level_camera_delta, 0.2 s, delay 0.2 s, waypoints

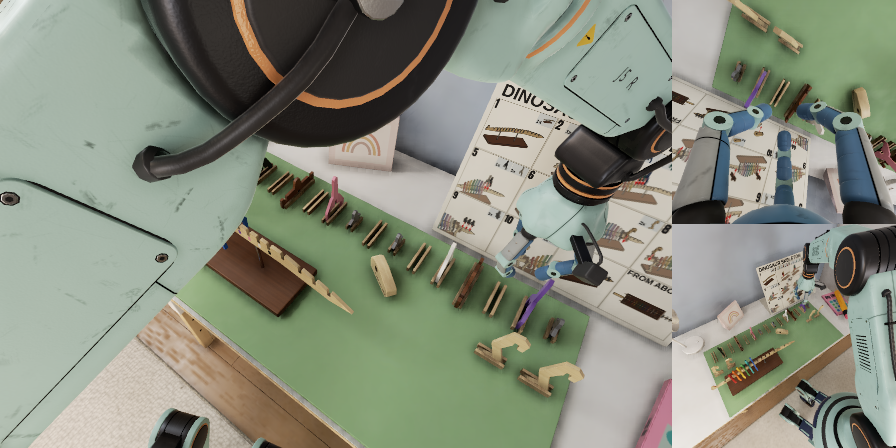R 266 437 287, 0 100 0, -81 0 58, 34, tips 0 -25 147, 22 13 147, -21 13 146. Base. Camera 600, 0 78 63, 100 0 0

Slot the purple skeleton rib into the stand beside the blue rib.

R557517487500500500501t500500500i501500500m500500500 B500500500
